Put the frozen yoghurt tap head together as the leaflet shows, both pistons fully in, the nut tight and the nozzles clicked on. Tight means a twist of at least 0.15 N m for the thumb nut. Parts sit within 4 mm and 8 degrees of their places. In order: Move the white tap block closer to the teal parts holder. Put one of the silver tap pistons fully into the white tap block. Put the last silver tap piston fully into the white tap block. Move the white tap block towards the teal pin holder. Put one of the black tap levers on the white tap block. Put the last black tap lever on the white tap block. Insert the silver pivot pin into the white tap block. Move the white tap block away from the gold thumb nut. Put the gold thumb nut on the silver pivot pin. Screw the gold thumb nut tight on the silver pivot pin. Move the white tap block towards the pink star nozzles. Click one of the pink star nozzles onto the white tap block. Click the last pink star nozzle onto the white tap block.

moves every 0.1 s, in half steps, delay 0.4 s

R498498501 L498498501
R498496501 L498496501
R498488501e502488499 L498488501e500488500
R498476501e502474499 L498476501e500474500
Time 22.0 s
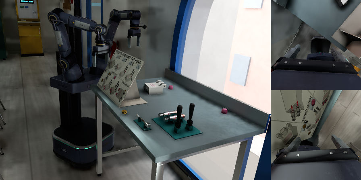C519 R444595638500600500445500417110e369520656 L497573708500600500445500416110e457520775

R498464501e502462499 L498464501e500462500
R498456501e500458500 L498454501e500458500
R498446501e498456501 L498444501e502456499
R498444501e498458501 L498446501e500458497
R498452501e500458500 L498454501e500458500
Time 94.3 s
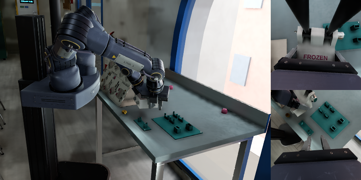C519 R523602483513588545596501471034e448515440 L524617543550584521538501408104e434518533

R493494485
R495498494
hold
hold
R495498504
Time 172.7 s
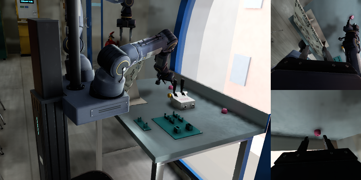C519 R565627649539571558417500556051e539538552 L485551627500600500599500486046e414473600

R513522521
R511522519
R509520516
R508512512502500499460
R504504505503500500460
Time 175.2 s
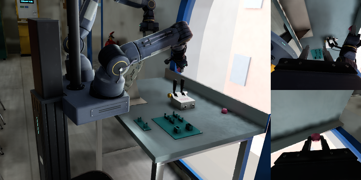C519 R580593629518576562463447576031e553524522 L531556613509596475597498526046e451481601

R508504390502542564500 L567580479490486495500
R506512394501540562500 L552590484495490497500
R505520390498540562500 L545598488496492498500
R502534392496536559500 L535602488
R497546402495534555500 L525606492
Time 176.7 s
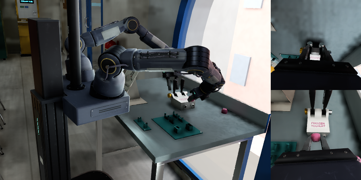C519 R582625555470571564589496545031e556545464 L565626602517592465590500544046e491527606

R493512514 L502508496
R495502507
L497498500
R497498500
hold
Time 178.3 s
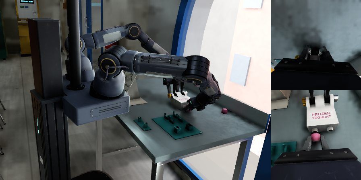C519 R579634558469570564590500543031e557552467 L567633600517592465590500544046e494533605

R491496505
R489498512
R489498515
R487498516500498500500
R489498518
R487498522
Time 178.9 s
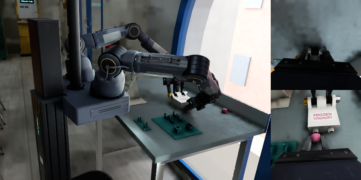C519 R578634559467571562589500546031e558551468 L567633600517592465590500544046e494534605

R487496522
R486496523e504508510
R486496520e501510504
R489496512
R496496501
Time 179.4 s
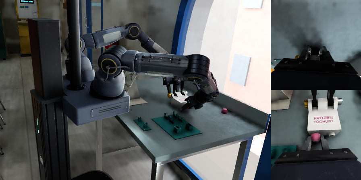C519 R576634563467572562588501547031e559551471 L566633601517592466590500543046e494533605

R500496494
R505496485
R509494479 L499498496
hold
hold
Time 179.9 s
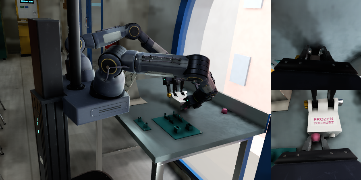C519 R576634564467571562588500547031e558552470 L566633601516593466590500543046e494533605

R499496498
hold
R499496498500500500515
R497496500500500500513
hold
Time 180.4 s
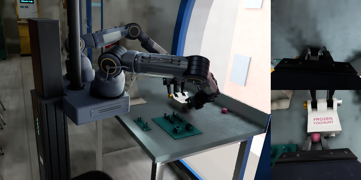C519 R577634561467571562588500547031e558552469 L567633600517592465590500544046e494533605

hold
hold
hold
hold
hold
R500496497
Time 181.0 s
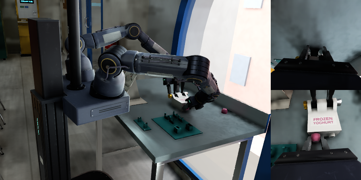C519 R577634561467571562588500547031e558552469 L567633600517592465590500544046e494533605

R505484488
R513468475500500497506
R522460473494496490500
R533462477487488479500
R546480492477478464500
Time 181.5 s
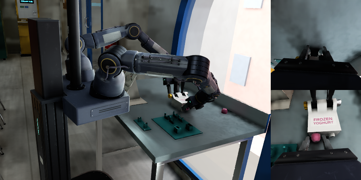C519 R578632560466571562588501547044e558551468 L567633600517592465590500544046e494534605

R558494503467470449500
R563500509462466440500
R566498509459466437500
R567496508459466437500
R567494508461466436500e492458589
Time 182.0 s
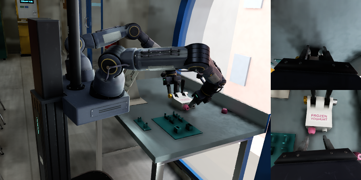C519 R589626555479587545578488561050e558538475 L567633600517592465590500544046e494534605

R570492511461464436500
R569488512461464439500
R567484513461466439500
R566486512462468440500
R560490512467470447500e487510577
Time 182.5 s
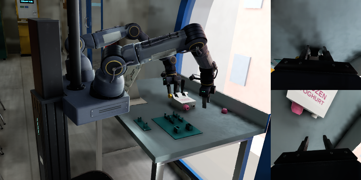C519 R610625558529595508539481590050e557524498 L567633600517592465590500544046e494534605

R546500508475476458500e496524554
R530514504483486475500
R517524501494494490500
R506516500499498496500
R499506498
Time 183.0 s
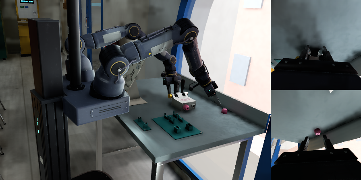C519 R625624561568573495508498600050e553523518 L567633600517592465590500544046e494533605

R497500500
hold
hold
hold
R505514503
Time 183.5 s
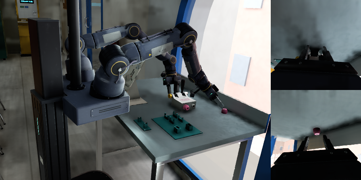C519 R627627561570571495507500600050e554527521 L567633600517592465590500544046e494533605

R515528505
R524534503
R526528499
R523524496
R517516498500500500460
R508506501500500500460
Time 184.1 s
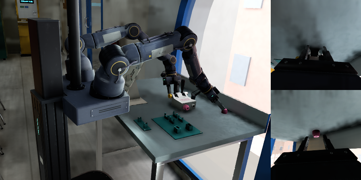C519 R632633562570571495507500600050e555532523 L567633600517592465590500544046e494533605

R500500500500500500460
hold
R497496500500500500462
hold
R497494500
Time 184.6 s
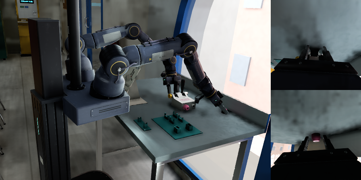C519 R635636561570571495507500600032e556538523 L567633600517592465590500544046e494533605

R494476500
R492458499501502502500
R482450497508508512500
R469458495517516525500
R452476494528526542500e512482437
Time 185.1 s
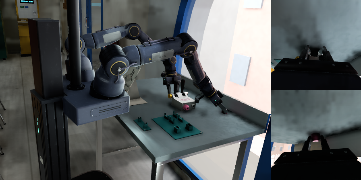C519 R635633561570571495507500600031e556536523 L567633600517592465590500544046e494533605

R437500494537532555500e520506422
R431508496542536561500
R428508499542538564500
R428506499542536564500
R428504499542536564500
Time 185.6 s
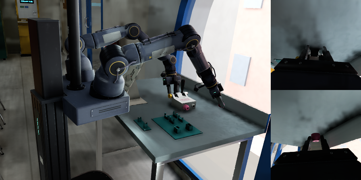C519 R623627560542591502531483594031e557529510 L567633600517592465590500544046e494534605

R428502499543538566500
R431500499544538563500
R435500498542536561500
R440500501540534558500
R453506504529526546500e495570451
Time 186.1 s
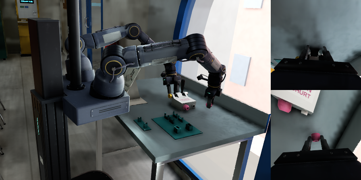C519 R605628560492594534571482568031e561538491 L567633600517592465590500544046e494533605

R461514507523520536500e494564466
R474522512514512519500
R485526513
R492518509
R495506504
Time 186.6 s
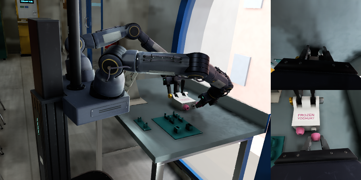C519 R593630561469573561589499546031e560554475 L567633600517592465590500544046e494534605

hold
hold
hold
R498502501500498500500
R498504504
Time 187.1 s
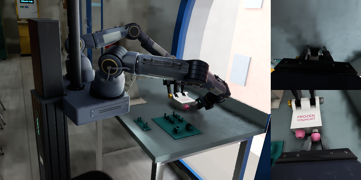C519 R592634563469570564590500544031e560557476 L567633600517592465590500544046e494534605

R492502509
R488498513
R486498515
R489498515
R487498519
R486498520
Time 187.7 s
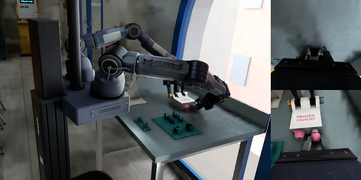C519 R591635565468570563589500545031e560558477 L567633600517592465590500544046e494534605

R486498520
R486496523
R483494526
R483494526501498502500
R484496519
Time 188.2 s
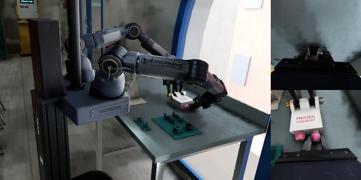C519 R589635568469571563590500544031e561558478 L566633601517592466590500544046e493533605

hold
R491496508
R494496500
R499496493
R504496489
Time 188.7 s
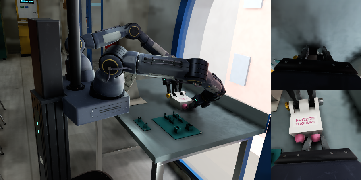C519 R588635570469571563590500544031e561557480 L566633602517593466589500545046e493533605

R507496486
R508494485
R505494488
hold
hold
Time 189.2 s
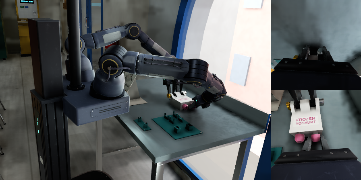C519 R589635568468571563589501545031e561558479 L567633600517592465590500544046e494533605

hold
R495496504
R492496512
R489498518
R486498520
R487498519
R486496520
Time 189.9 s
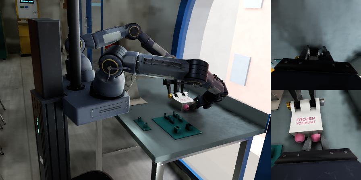C519 R590635567468571563589501545031e561557479 L567633600517592465590500544046e494533605

R484498524
R484498527
R484498524
R486498517
R490500506
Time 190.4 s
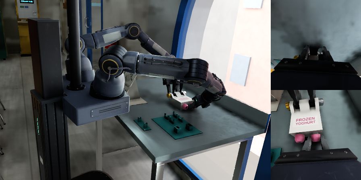C519 R589635570469571563590501544031e561557480 L566633602517593466590500544046e493533605

R495500497
R498500489
R501500483
R504500480
R507500478
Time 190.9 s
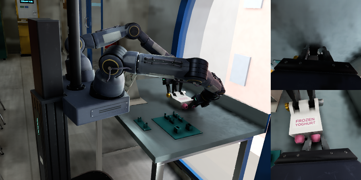C519 R588635571469571563590500544031e561557481 L566633602517593467589500545046e493533605

hold
R502500493
hold
hold
R497498497495500497500
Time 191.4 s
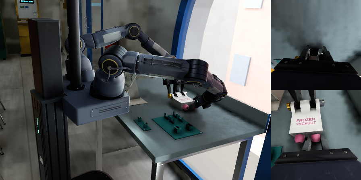C519 R590635567468570564589501545031e561558478 L567633600517592465590500544046e494534605

R497498497489500494500
R496498498485500492500
R497498500485500492500
R496498501486500493500
R495498504486500493500
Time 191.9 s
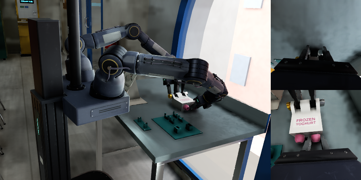C519 R590635567469573561589500545031e561555479 L567633600517592465590500544046e494534605

R494498508490500495500
R492498512495500497500
R492498512
R491498511
hold
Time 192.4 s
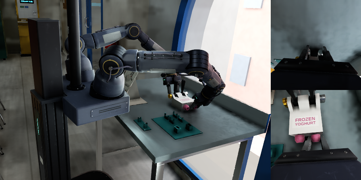C519 R590634567474582552590500544031e561548483 L567633600517592465590500544046e494534605

R494498505
hold
hold
L493498498499498498500
L489496496499496498500
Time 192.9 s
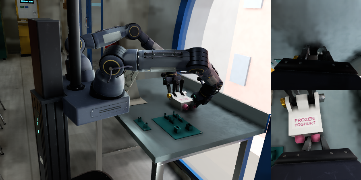C519 R589634569475583551590500544031e561547485 L567633600517592465590500544046e494534605

L489496496500494500500
R495498504 L490498495500494500500
R492498512 L492498497500496500500
R489498520501498502500
R485498526
R484498527503496500500
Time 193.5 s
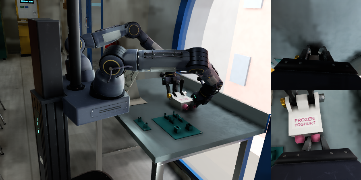C519 R589634569475582551590500544031e561547485 L565633599518592466588500547046e493531605

R484498522
R486498517
R491498508
R496498498
R499498490
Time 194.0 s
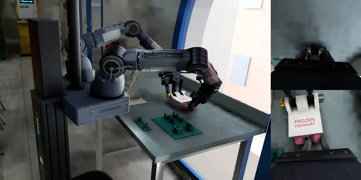C519 R588634571474583550589500546031e562547487 L564633601518593467587500548046e492530605

R501498486
R502498490
R500498494
hold
hold
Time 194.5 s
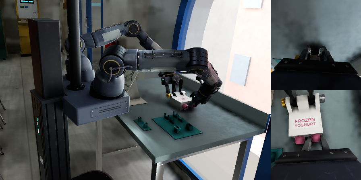C519 R588634570474582551589500546031e562548485 L564633600518592466588500548046e493530605

R500498497500500500515
R500498497500500500513
hold
hold
R500488494 L495490504
R504468486 L491472511
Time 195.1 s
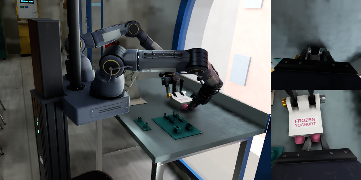C519 R588634569473582551589500546040e562548485 L565633599518592466588500548046e493530605

R509448477e493474477 L488456513
R515432471e493470477 L486448512
R521424466 L481438506
R522418465 L476426502
R522420465 L475420498
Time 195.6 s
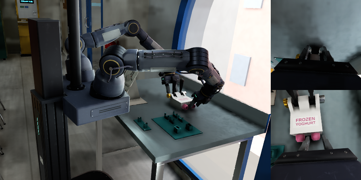C519 R590630567473582551589500546044e561544482 L564629601519592466588500548046e491526606

R521424469 L476422497
R519434476 L482434497
R516450481 L485450497
R509470489 L489472499
L494486500
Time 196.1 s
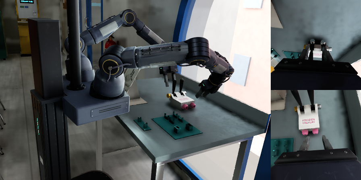C519 R596610558473582551589500546044e558534476 L559611601519592466588500548046e484511605

L496494498
R496498501
L496498501
hold
hold
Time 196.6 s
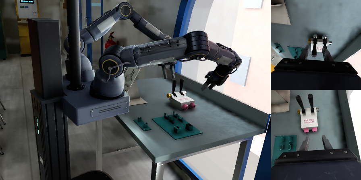C519 R599601554473582551589500546044e557531476 L556602601519592466588500548046e480506604

hold
hold
hold
hold
hold
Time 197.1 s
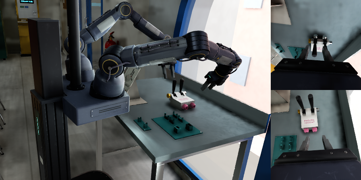C519 R599601554473582551589500546044e557531476 L556602601518592466588500548046e480506604

hold
hold
hold
hold
hold
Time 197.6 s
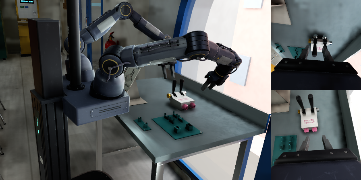C519 R599601554473582551589500546044e557531476 L556602601518592466588500548046e480506604

done
